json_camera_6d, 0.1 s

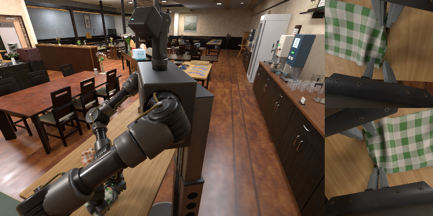R -256 482 874, -12 94 31, -81 -27 52, 5. L -308 522 797, -10 85 51, 80 38 -47, 24. Base. Camera 841, 0 -89 -45
{"right": {"position": [-0.256, 0.482, 0.874], "rotation": [-0.576, 0.184, -0.797, -0.808, -0.275, 0.520], "gripper": 0.005}, "left": {"position": [-0.308, 0.522, 0.797], "rotation": [0.593, -0.360, 0.720, 0.799, 0.376, -0.470], "gripper": 0.024}, "base": [0.000, 0.000, 0.000]}

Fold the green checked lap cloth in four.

{"right": {"position": [-0.257, 0.486, 0.877], "rotation": [-0.576, 0.186, -0.796, -0.808, -0.272, 0.522], "gripper": 0.006}, "left": {"position": [-0.311, 0.523, 0.800], "rotation": [0.593, -0.359, 0.721, 0.795, 0.405, -0.452], "gripper": 0.019}, "base": [0.000, 0.000, -0.001]}
